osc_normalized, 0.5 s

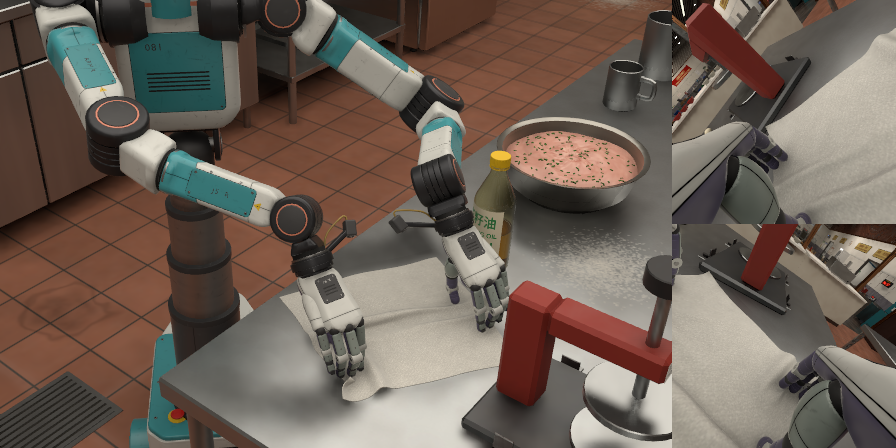R 587 251 15, -1 4 -100, 92 40 0, 61, tips 15 10 122, 21 83 123, 4 88 123, -13 84 120, -28 85 106. L 508 468 15, -4 9 -100, -92 -40 0, 63, tips 15 -10 122, 21 -88 123, 4 -88 123, -13 -88 119, -28 -89 104. Camera 1591 123 914, -83 9 -55, 11 99 1

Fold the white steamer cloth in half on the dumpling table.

[0.000, 0.000, 0.000, 0.000, 0.000, 0.000, -0.03, 0.000, -0.011, -0.001, 0.000, -0.010, -0.003, 0.000, -0.016, -0.003, 0.000, -0.037, 0.000, -0.001, -0.027, 0.004, 0.000, 0.000, 0.000, 0.000, 0.000, 0.000, -0.48, -0.006, 0.013, -0.004, 0.000, 0.000, 0.000, 0.000, 0.000, 0.000, 0.000, 0.000, 0.000, 0.000, 0.000, 0.000]
